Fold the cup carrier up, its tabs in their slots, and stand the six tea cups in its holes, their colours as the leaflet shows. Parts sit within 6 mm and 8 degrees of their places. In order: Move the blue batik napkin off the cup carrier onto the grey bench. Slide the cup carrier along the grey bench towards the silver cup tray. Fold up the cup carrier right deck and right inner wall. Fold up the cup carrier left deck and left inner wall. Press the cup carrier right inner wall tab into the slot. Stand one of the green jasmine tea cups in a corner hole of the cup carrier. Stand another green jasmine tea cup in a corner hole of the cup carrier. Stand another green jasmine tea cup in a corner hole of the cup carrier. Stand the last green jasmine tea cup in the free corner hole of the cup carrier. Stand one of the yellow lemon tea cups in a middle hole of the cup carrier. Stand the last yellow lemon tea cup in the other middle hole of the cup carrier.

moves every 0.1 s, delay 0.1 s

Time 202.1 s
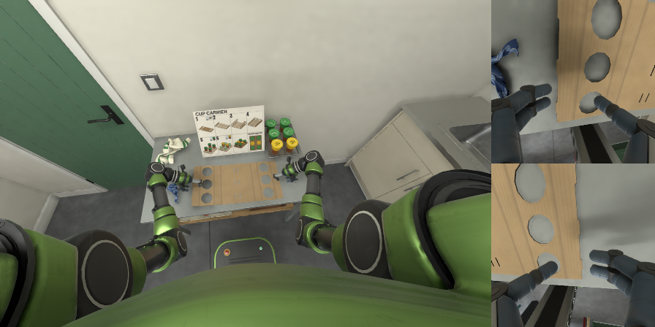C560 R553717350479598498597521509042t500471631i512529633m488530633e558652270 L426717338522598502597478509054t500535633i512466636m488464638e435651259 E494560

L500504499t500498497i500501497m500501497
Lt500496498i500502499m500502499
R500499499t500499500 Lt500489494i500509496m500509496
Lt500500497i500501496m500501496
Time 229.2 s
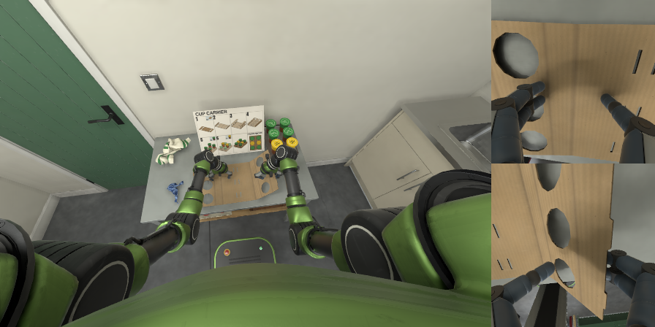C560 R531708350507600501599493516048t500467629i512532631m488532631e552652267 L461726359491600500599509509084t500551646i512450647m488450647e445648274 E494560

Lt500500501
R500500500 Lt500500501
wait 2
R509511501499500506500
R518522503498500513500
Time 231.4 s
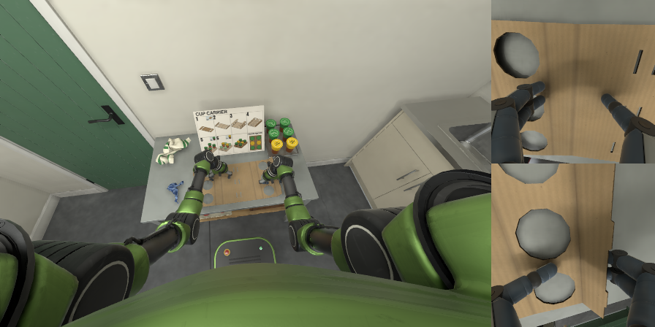C560 R540729353524597504596475516046t500471626i512534632m488534632e552652270 L461726360491600500599509509084t500551646i512450647m488450647e445648275 E494560

Rt500492507i500496497 Lt500499500
Rt500491506i500496497m500496497
Rt500491506i500496497m500496497
Rt500490505i500496497
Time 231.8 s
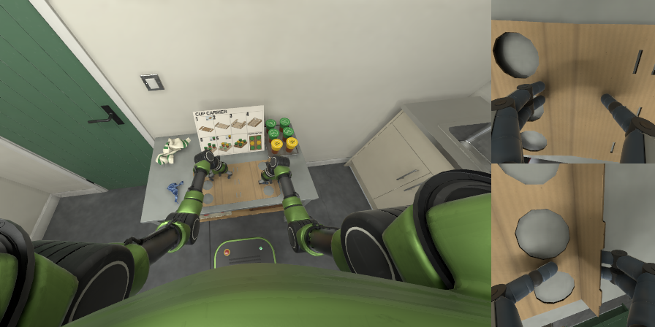C560 R540729353528596505595471515045t500471629i512533631m488533631e551652269 L461726360490600500599510509083t500551645i512450647m488450647e445648275 E494560

Rt500489505i500496497m500496498
hold
Rt500488505i500496498
R498505499500500497500
R493504498500500496500t500487505
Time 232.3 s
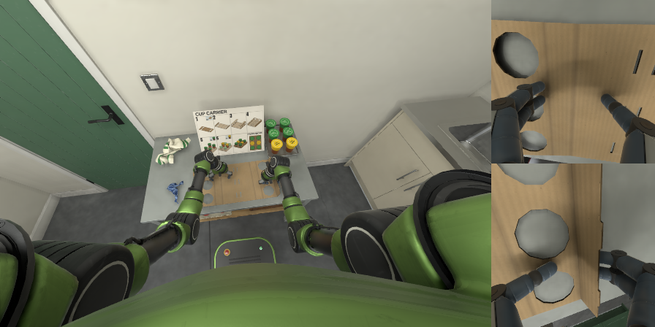C560 R540729353528596505595471515045t500470629i512532630m488532630e551652270 L461726360490600500599510509083t500551645i512450647m488450647e445648275 E494560

R488503497
R483502496500500499500t500485505m500497499
R480502496499500503500t500484504i500496499 Lt500500502
R478503495498500508500t500484503
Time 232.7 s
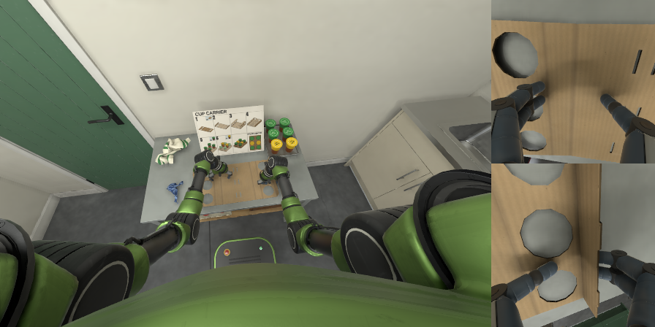C560 R537728352529596505594471515046t500470630i512532630m488532630e550652269 L461726359490599500599510509082t500550645i512450647m488450647e444648275 E494560

R478505496497500513500t500485502 Lt500501502
R480507496496500519500t500487502 Lt500501501
R484509497496500521500
R488507497497500516500t500496501i500494499m500494499
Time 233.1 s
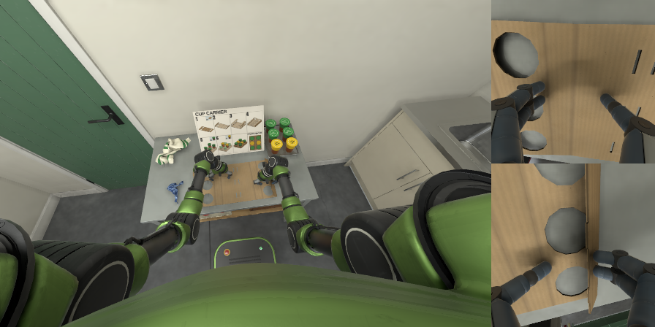C560 R531729351512599502598488516058t500459632i512534630m488534630e551652270 L461726360490600500599510509083t500550646i512450647m488450647e444648275 E494560

R493506498t500499500 Lt500501501
Rt500501499i500496500
Rt500503499
Rt500504499i500498501m500499501
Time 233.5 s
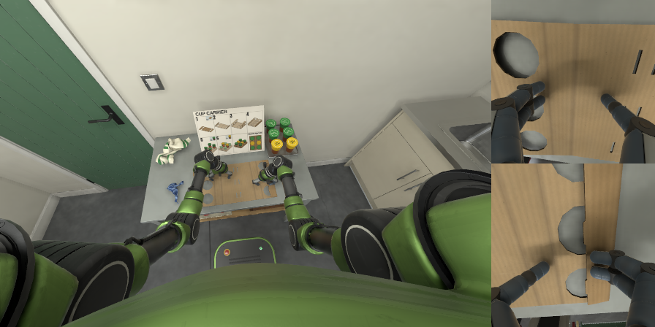C560 R528730351501600500599499516053t500459631i512529629m488529629e552652271 L461726359490600500599509509084t500551646i512450647m488450647e445648274 E494560

R500502499500500500500t500505499i500500501m500500501
Rt500505499
Rt500504499i500501501m500501501
Rt500503499i500502502m500502502 Lt500501500
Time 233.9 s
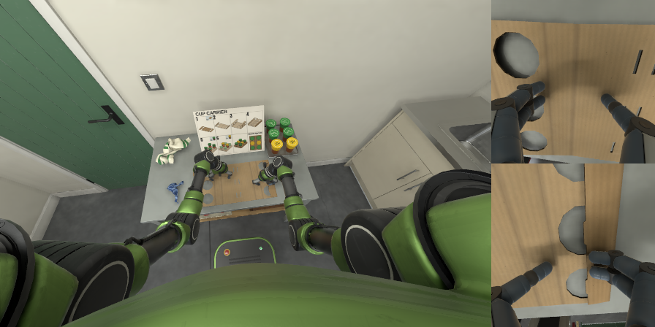C560 R528730350501600500599498516048t500464630i512528629m488529629e552652270 L461726359491600500599509509084t500551646i512450647m488450647e445648274 E494560

Ri500503502m500503502
R504498500500500497500i500504502
R510492501501500491500m500504502 Lt500500501
R517486502501500495500i500504501
R523484503499500507500i500503501m500503501
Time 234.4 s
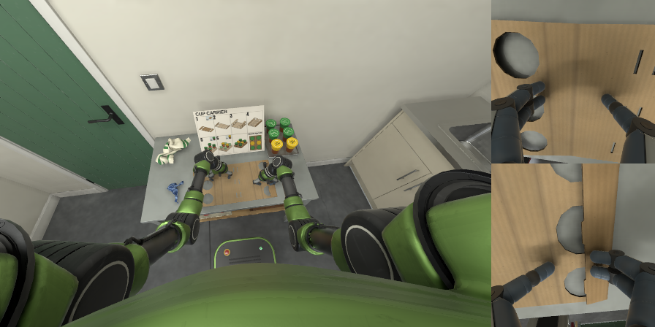C560 R530729350505600501599495516047t500467629i512531631m488531631e552652270 L461726359490600500599510509084t500552645i512450647m488450647e445648274 E494560

R525488504497500519500m500502500
R524494504496500525500i500500499m500500499 Lt500500501
R518503503496500522500i500499499
R510511501497500516500m500499499 Lt500500501
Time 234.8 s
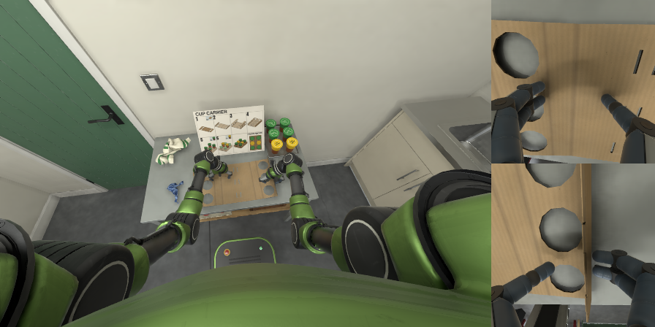C560 R538725352487599498598513516049t500467629i512533631m488533631e555651273 L461726359490600500599510509084t500551645i512450647m488450647e445648274 E494560

R504513500
R501509499499501504500
hold
R500501500500500500500
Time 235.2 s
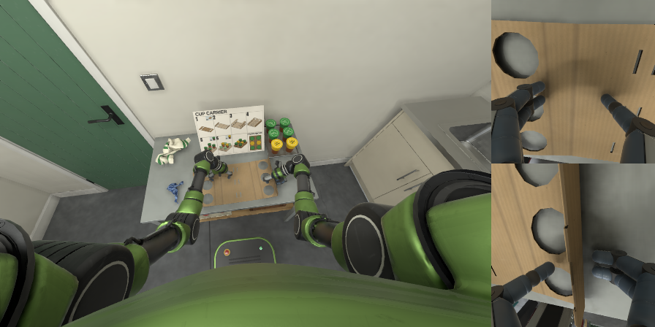C560 R539728352476597496596524515049t500467629i512533631m488532630e557650276 L461726359490600500599510509083t500551645i512450647m488450647e445648274 E494560

Lt500500502
hold
R498501500
R495503499
